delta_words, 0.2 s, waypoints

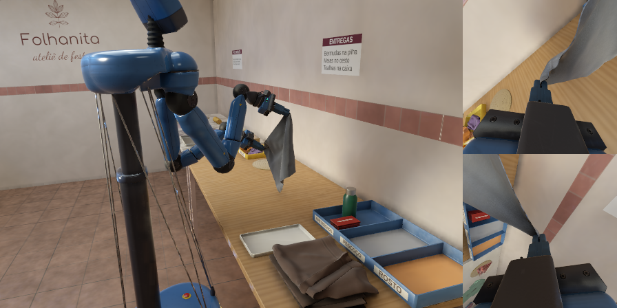R 239 237 1480, 90 44 6, 29 -69 66, 2. L 146 464 1715, 83 53 17, -25 62 -75, 2. Base. Camera 720, -1 28 96, 100 4 0

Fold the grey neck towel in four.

R left 6 down 13 near 9 tipaway 4 ccw 2 tipleft 1 close 2 L left 11 up 11 away 11 tipaway 4 cw 2 tipleft 2 close 2 B500500500
